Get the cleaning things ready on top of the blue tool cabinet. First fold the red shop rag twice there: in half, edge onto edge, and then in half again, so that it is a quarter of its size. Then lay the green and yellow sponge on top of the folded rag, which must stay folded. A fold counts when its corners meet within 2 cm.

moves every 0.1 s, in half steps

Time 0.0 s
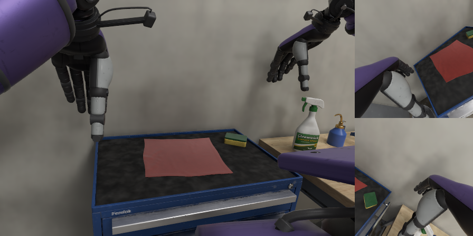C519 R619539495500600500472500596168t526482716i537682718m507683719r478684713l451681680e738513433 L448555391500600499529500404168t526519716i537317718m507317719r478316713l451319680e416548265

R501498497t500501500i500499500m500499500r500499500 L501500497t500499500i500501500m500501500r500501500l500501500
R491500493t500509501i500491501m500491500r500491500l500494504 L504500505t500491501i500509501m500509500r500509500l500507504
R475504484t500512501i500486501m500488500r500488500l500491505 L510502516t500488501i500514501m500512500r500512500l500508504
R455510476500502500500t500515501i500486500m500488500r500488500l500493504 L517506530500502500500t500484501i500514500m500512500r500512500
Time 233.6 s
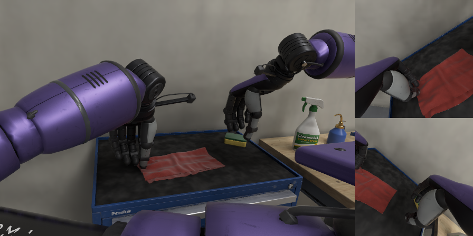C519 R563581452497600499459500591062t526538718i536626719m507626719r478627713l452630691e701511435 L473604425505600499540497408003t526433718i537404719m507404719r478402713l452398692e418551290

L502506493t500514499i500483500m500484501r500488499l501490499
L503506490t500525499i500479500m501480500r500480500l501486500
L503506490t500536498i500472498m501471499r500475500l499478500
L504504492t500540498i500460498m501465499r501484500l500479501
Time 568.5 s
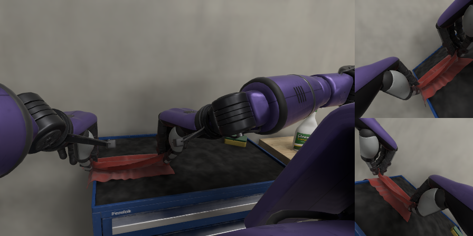C519 R494596420481593532452463579000t526573718i537593721m507589720r478588713l452591691e638528415 L434597406496593537511538408000t526430718i537407721m507411718r478412713l452408691e425517226

hold
hold
hold
L503498497
R503498497 L504498492
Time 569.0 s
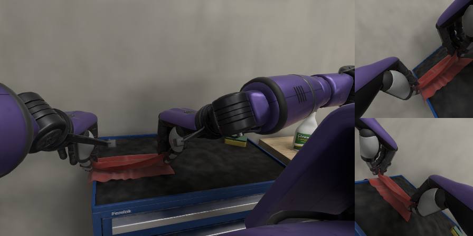C519 R494596420481593532451463579000t526573718i537593721m507589720r478588713l452591691e638528415 L434597406496593537511537408000t526430718i537407721m507411718r478412713l452408691e425517226

R504502492 L505502483498500501500
R504506488497500499500 L506504476
R505510485495500498500 L507508474496500499500
R504512488 L506510476
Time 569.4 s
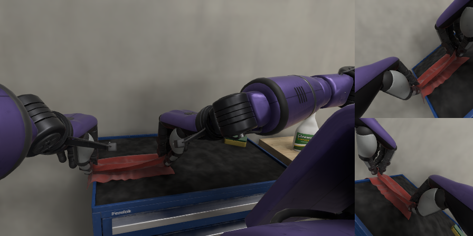C519 R495598418481594530451465580000t526573718i537593721m507589720r478588713l452591691e638529415 L435598402496593535512536407000t526430718i537407721m507411718r478412713l452408691e426513224

R502516493497500497500 L505512485494500500500
R499516498497500497500 L502512493494500500500
R498512505495500498500 L501510502494500500500
R498508507 L499506504496502499500
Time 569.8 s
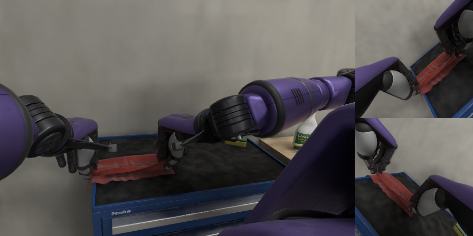C519 R495602418483595527450468581000t526573718i537593721m507589720r478588713l452591691e637530415 L435601401496595532512532406000t526430718i537407721m507411718r478412713l452408691e426513225

R499502504 L499500503
R502498499500500500500
hold
R501498497
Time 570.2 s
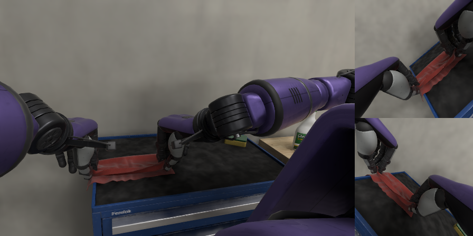C519 R494602419484595526450469581000t526573718i537593721m507589720r478588713l452591691e637531415 L435601401497595530511531405000t526430718i537407721m507411718r478412713l452408691e426513226

hold
hold
R499498498 L503498497
R499500498
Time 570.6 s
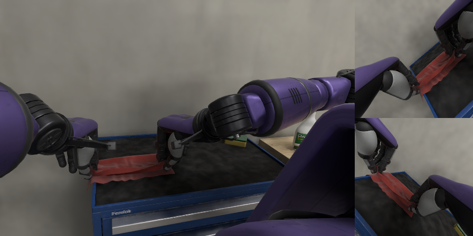C519 R494602419484595527450469581000t526573718i537593721m507589720r478588713l452591691e637531415 L435601401497595531511531406000t526430718i537407721m507411718r478412713l452408691e426513226

hold
L501498497
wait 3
R502498499
hold
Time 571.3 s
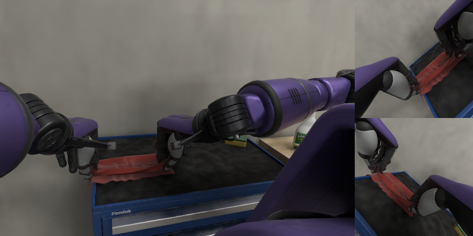C519 R494602419484595527450469581000t526573718i537593721m507589720r478588713l452591691e637531415 L435601401497595531511531406000t526430718i537407721m507411718r478412713l452408691e425514226

hold
hold
hold
hold
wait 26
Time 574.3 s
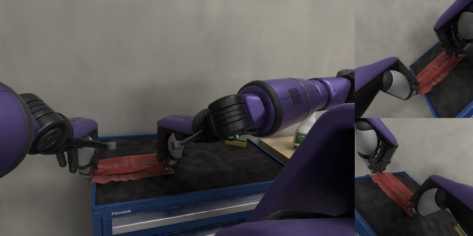C519 R494602419484595527450469581000t526573718i537593721m507589720r478588713l452591691e637531415 L435601401497595531511531406000t526430718i537407721m507411718r478412713l452408691e425514226

hold
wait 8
R501498497497500499500t503526490 L503498497498500501500t503474490r500499500
R501496497497500497500t502514494i499492496m500501497r499507501l498507501 L503496497496500499500t502485494i499507497m500496500r499492500l499493501
R501496497492500495500t501491499i500510500m499518501r499521501l498519501 L501496497489500500500t501507498i499490498m500486500r500484501l499487500
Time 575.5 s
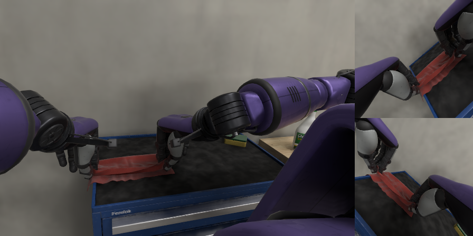C519 R494602419485596525450471582000t526573717i537594721m507591719r478592713l451595692e637531415 L435601401497596528511528405000t526429717i537406721m507409718r478408713l451405692e425514227

R501496497486500492500t501481499i500513498m500525499r500529502l499525500 L501496496485500499500t501522500i499480500m500476502r500477501l500476500
R501496497486500492500t501474501i500520500m500522500r501520500l501517499 L502496493487500498500t501527501i499476500m500483500r501484499l501483499e472582544
R501496497490500495500t499479501i500516500m500513499r501511499l502511499 L504496492489500500500t500519501i500483499m500485501r500489499l501488500
R502494495492500496500i500511500m500505500l501506500 L504496492492502501500t500506500i500494499r500492499l500492500e471620536
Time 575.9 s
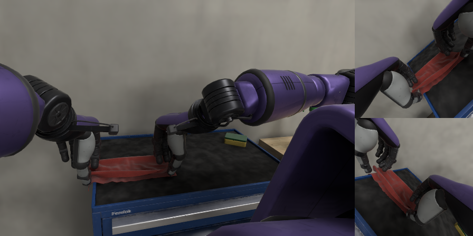C519 R495602418490598515449482584041t526548717i537615720m507616719r478617713l452618691e637530414 L436601400498598517512517402043t526454717i536383719m507386719r478387713l452384691e423519231

R501496496492500496500t499494500l500505500 L501496491492500501500l500494500e470656541
R499498498492500496500t500498500i500501500 L494498489491500499500t500499500e475670541
R500498500494500494500t500501500 L493500486491500499500e478684551
R501494497494500494500 L511564472479502495500e490778584
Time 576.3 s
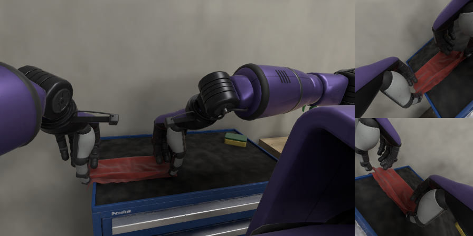C519 R495602418495599509448489585045t526546717i537617720m507617719r478618713l452622691e636531414 L435600400498599510512510401044t527453717i536383720m507383719r478382712l452379691e419535236

R501494496492500496500 L500502487491500499500e495744587
R499498496492500496500 L497488497493500498500
R501498502492500495500 L497490497489500500500
R504492499492500495500 L504500494485500499500
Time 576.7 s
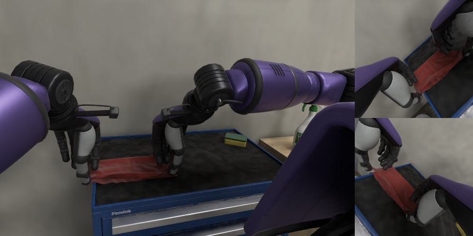C519 R495602418499600502448497585044t526547717i537617720m507617719r478618713l452622691e634531413 L436600399500600503512503401044t527453717i536383720m507382719r478382712l452379691e418563245

R504494494492500496500 L500494494489500500500
R504496492495500498500 L500496494494502500500
R504496494497500499500 L499496492
R504492494 L501494491
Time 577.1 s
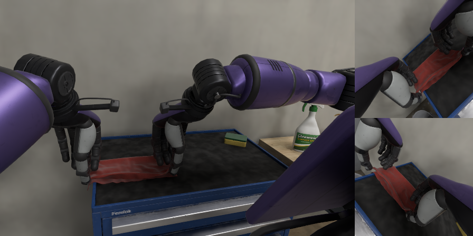C519 R496601416501600498447502585044t526547717i537617720m507617719r478618713l452622691e634531413 L436599399501600499512498401044t526453717i536383720m507382719r478382712l452379691e418567252

R505486496 L498486490
R505478496504500501500 L498478490503498501500
R504466494505500502500 L498466488506498500500
R506456487508500504500 L500458483509500501500
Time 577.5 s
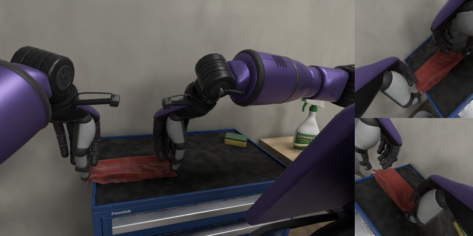C519 R496596416499600501448498585044t526547717i537617720m507617719r478618713l452622691e635528413 L436594398500600502512502401044t526453717i536383720m507382719r478382712l452379691e418564250

R506448483508500505500e510454498 L498450477511500500500
R506444481511500507500e509448497 L498448471511498502500e502508493
R506448483510500505500 L500456470511498500500e504528501
R505460483508500504500 L504466475509500501500
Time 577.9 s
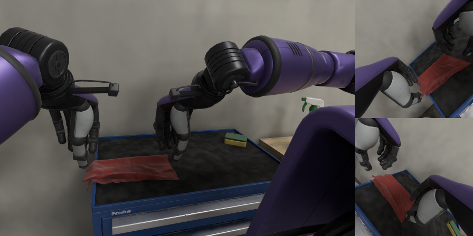C519 R497585413494599510448488585044t526547717i537617720m507617719r478618713l452622691e637517412 L436583395498599511512511401044t526453717i536383720m507382719r478382712l452379691e418559242

R503480490 L501488480504502499500
R501494496500500500500 L502500489
L502496493
hold
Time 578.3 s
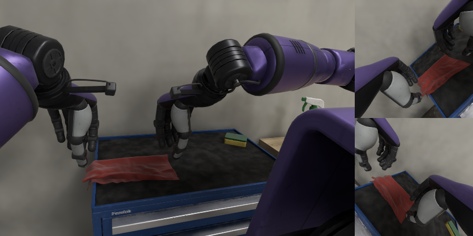C519 R497584413493599511448487585044t526547717i537617720m507617719r478618713l452622691e637515412 L437582395499599512511512401044t527453717i536383720m507382719r478382712l452379691e419565242

Rt500498500i500502500m500502500r500501500l500502500
R500502500t500490500i500510500m500510500r500510500l500510500
R501510504499504498500t500482500i500518500m500518500r500516500l500518500
R503514508497508499500t500480500i500520500m500518500r500516500l501517500
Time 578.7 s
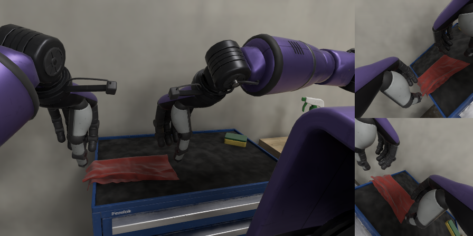C519 R498585414494599510450488586071t526534718i537631720m507631719r478631713l452636691e637516412 L437582394499599511511511401044t527453717i536383720m507382719r478382712l452379691e419564243

R501518508497508499500m500513500r500513500l500512500
R501520508497508499500l500506500
R500522511497510497500
R500522511497510497500
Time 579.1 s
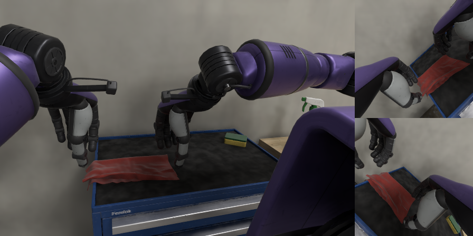C519 R497590416496600507456492589090t526524717i537640720m507640719r478640713l452644691e635518411 L437582394499599511511511401044t527453717i536383720m507382719r478382712l452379691e419564243

R502522510497508499500
R502520510498508501500
R502520510498510501500
R500520511497510499500
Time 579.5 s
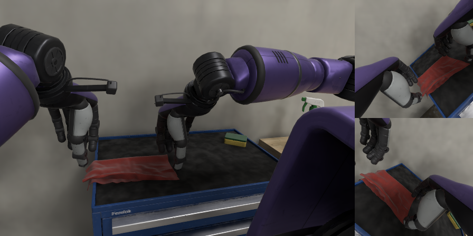C519 R498595419497600505462495592090t526524717i537640720m507640719r478640713l452644691e633521410 L437582394499599511511511401044t527453717i536383720m507382719r478382712l452379691e419564243

R499520509497508499500
R501518508499508498500
R503514508499506498500
R501510504500504500500
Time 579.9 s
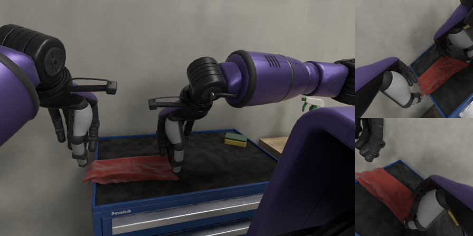C519 R498599421499600503467497594090t526524717i537640720m507640719r478640713l452644691e631523408 L437582394499599511511511401044t527453717i536383720m507382719r478382712l452379691e419564243

R501506504500504500500
R502504499
hold
hold
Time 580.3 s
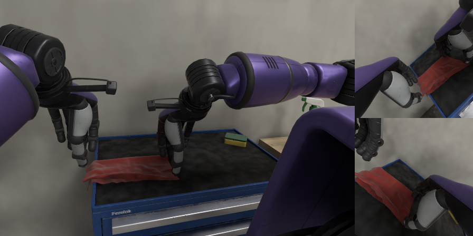C519 R498600421499600502468498595090t526524717i537640720m507640719r478640713l452644691e630524408 L437582394499599511511511401044t527453717i536383720m507382719r478382712l452379691e419564243

hold
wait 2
R501496497
hold
hold
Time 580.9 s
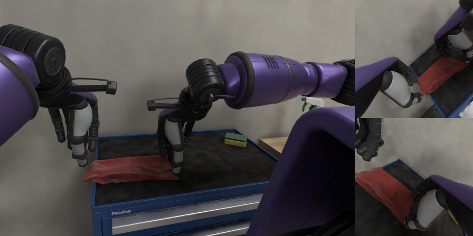C519 R498599421499600503468497595090t526524717i537640720m507640719r478640713l452644691e630524408 L437582394499599511511511401044t527453717i536383720m507382719r478382712l452379691e419564243

hold
R502510495
R502520495
R501524496
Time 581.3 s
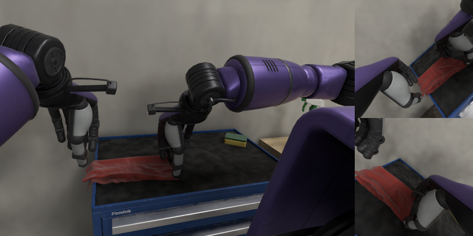C519 R498602421499600503468497595090t526524717i537640720m507640719r478640713l452644691e630525408 L437582394499599511511511401044t527453717i536383720m507382719r478382712l452379691e419564243

R501516497
R501506497
hold
hold
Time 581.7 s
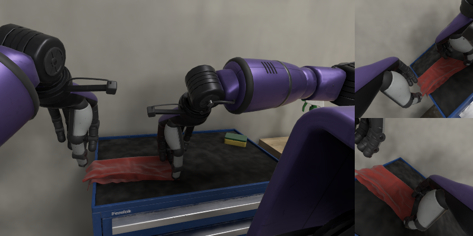C519 R498604421499600502468498595089t526524717i537640720m507640719r478640713l452644691e630526408 L437582394499599511511511401044t527453717i536383720m507382719r478382712l452379691e419564243

hold
R502502499t501507501i500495500m500495500r500495500l500493500
R501502502l500491500e499526503
R499502504t500506500i500495500m500495500r500495500l500497500e499526503
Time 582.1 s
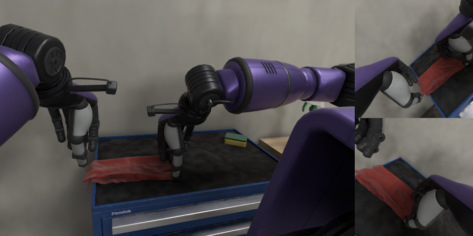C519 R498603421500600502468498595081t526528718i537635720m507635719r478636713l452637691e630527409 L437582394499599511511511401044t527453717i536383720m507382719r478382712l452379691e419564243

R498504507t500505500i500495500m500495500r500495500l500497500e498516501
R498504507t501509498i500495499m500498499r500494500l500496500
R499504504t501519497i500491498m500496499
Rt502524496i500488498m500494499r500495500l500495500
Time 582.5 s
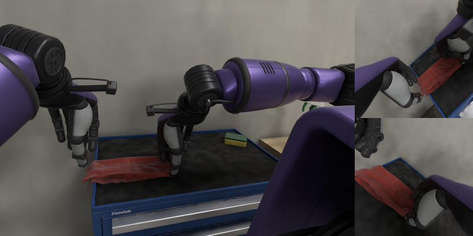C519 R497604423500600502468498595061t527541716i537627718m507631718r478630713l452633691e630527408 L437582394499599511511511401044t527453717i536383720m507382719r478382712l452379691e419564243

Rt501515498i500492499r500496500l500496500
Rt500503500i500496500m500495500r500494500l500494500
R501498497t499496502i500499501m500497501r500494500l500494500
Rt499494502i500500501r500494500l500495500
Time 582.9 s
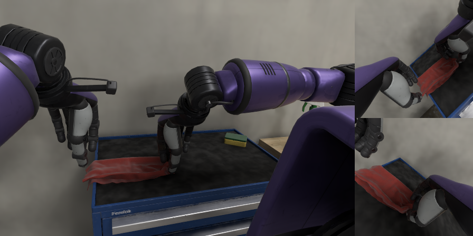C519 R497604423499600503468497595046t527551715i537621718m507625719r478624713l452627691e630527409 L437582394499599511511511401044t527453717i536383720m507382719r478382712l452379691e419564243

Rt499494502m500498500r500496500l500496500
Ri500499500m500498500r500496500l500496500
Rt499495501
Rr500498500l500498500
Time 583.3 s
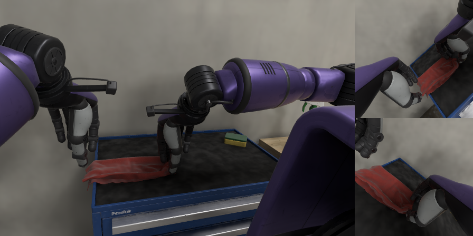C519 R497604423499600502468497595049t526546716i536620719m507623719r478618713l452622691e630527409 L437582394499599511511511401044t527453717i536383720m507382719r478382712l452379691e419564243

Rm500499500r500499500l500498500
R501500497t500496501i500501501
R501492497
R501482497
R501468497i500499500r500499500
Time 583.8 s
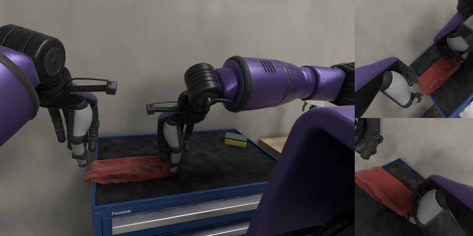C519 R497602423499600502468497595052t526543717i536621720m507622719r478618713l452620691e630526408 L437582394499599511511511401044t527453717i536383720m507382719r478382712l452379691e419564243

R503458497501498502500t500494501i500505500m500505501r500510500l500511500
R502458493503490503500t500490500i500510499m500509500r500515500l500515500
R502462489505484502500t500491500i500509500
R502462487507480502500
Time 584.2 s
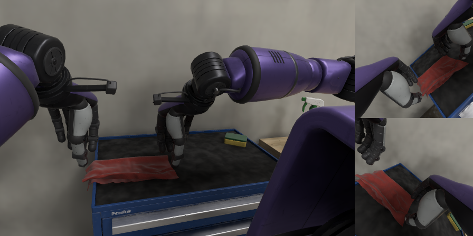C519 R497593422497600506460494592070t526534717i536630719m507630719r478632713l452635692e633521410 L437582394499599511511511401044t527453717i536383720m507382719r478382712l452379691e419564242

R502460487508480504500
R502464489506482504500
R503472490503486503500
R502480493503492501500
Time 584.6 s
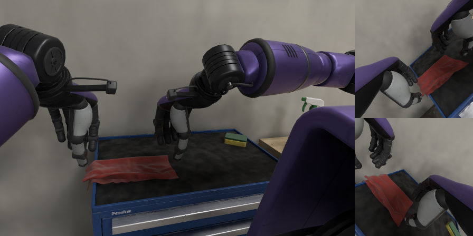C519 R497587421494599511449488585071t526533717i537631720m507631719r478632713l452635691e638517413 L437582394499599511511512401044t527453717i536383720m507382719r478382712l452379691e419564242

R501486496501494502500
hold
hold
hold
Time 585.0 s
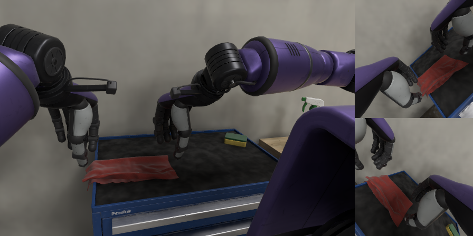C519 R497585420493599511448487584071t526533717i537631720m507631719r478632713l452635691e639516413 L437582394499599511511511401044t527453717i536383720m507382719r478382712l452379691e419564243

hold
L490500497508506499500
L480502503515512499500
R499498496 L467512508518518498500e515574505
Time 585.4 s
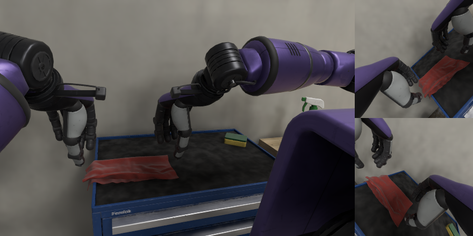C519 R497585420493599510448487584071t526533717i537631720m507631719r478632713l452635691e639516414 L434581395499599517507517402044t527453717i536383720m507382719r478382712l452379691e421573242

L458516513523522498500e519574512
L459516517525524497500
L460518519525524499500
L463522520525522499500
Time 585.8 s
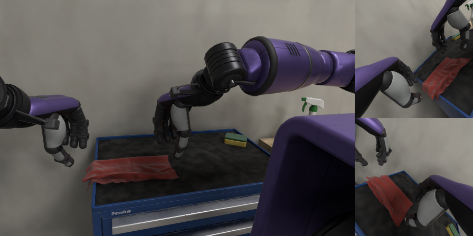C519 R497585420493599511448487584071t526533717i537631720m507631719r478632713l452635691e639516413 L424585401506593537488537408044t526453717i536383720m507382719r478382712l452379691e428593243

L465524521525522497500
L466526523524522496500
L467528525523520494500
L469534526524520489500
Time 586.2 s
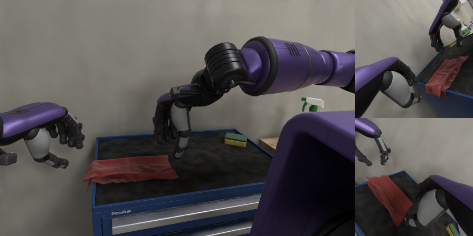C519 R497585420493599511448487584071t526533717i537631720m507631719r478632713l452635691e639516413 L418590408518584551473554420044t527453717i536383720m507382719r478382712l452379691e434607249

L469538526524520489500
L472542527524520489500
L475544530522518490500
L481540528518516491500
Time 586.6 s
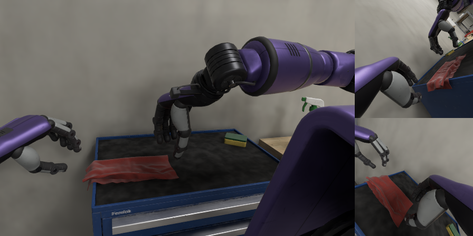C519 R497585420493599511448487584071t526533717i537631720m507631719r478632713l452635691e639516413 L413598415535570562466571438044t526453717i536383720m507382719r478382712l452379691e440618264

L486534524514514493500
L492524518509508495500
L496518512504504499500
L499508504500502500500
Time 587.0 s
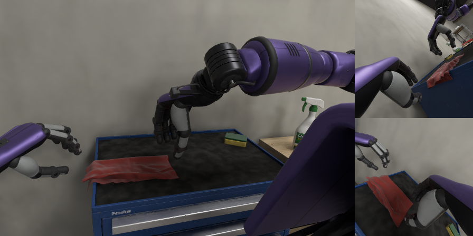C519 R497585420493599510448487584071t526533717i537631720m507631719r478632713l452635691e639516413 L411603419543563564465577447044t526453717i536383720m507382719r478382712l452379691e442620276

hold
hold
hold
hold
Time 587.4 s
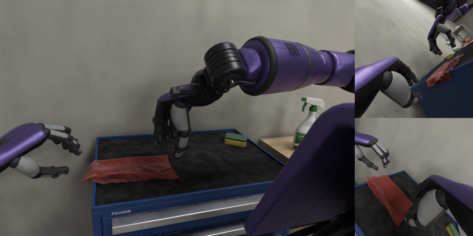C519 R497585420493599510448487584071t526533717i537631720m507631719r478632713l452635691e639516413 L411603419543564564465577446044t526453717i536383720m507382719r478382712l452379691e442619276

R483506494499506498500t500505500i500495500m500496500r500495500l500496500
R462514488497510497500e447530466
R441524479495514498500t500503500i500499500m500500501l500496500e423538447
R451520482497512499500t500509499i500496499m500499500e439534454
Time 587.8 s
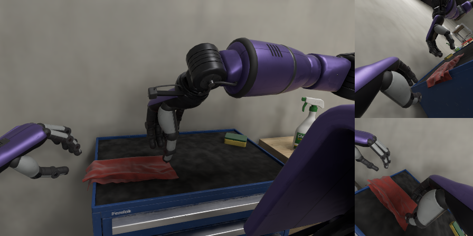C519 R488589418497600506454493589064t526538717i536627720m507629719r478627713l452631691e629519407 L411604419542564564465577446044t526453717i536383720m507382719r478382712l452379691e442620276

Rt500502500i500498500e468520477 L501498497
R499496498504502505500t500506499i500494499m500497499
Rt500496500i500501500m500499500
hold
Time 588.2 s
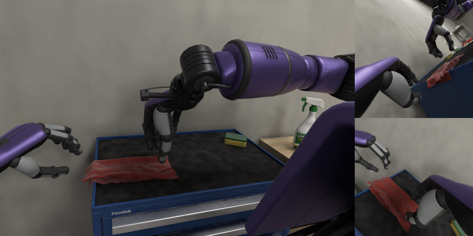C519 R487590418496600507456491589058t526541717i536624719m507626719r478627713l451631691e626520403 L411603419542564564465577446044t526453717i536383720m507382719r478382712l452379691e442620276

Rt500495501
Rt500498501
hold
hold
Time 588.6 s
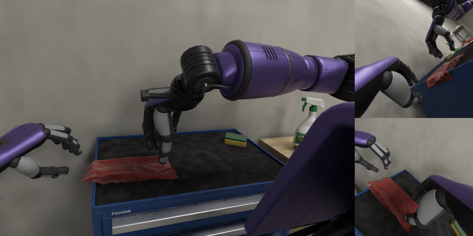C519 R486590418496600507456491589062t526538718i536625719m507627719r478627713l451631691e626520404 L411603419542564564465577446044t526453717i536383720m507382719r478382712l452379691e442619276

hold
R508500504503498501500 L510482488495494504500t500503500i500497500m500497500r500497500l500496500
R514500510506494504500 L522466477488488507500t500509500i500491500m500491500r500491500l500491500
R521500516508490505500 L533448469483482511500
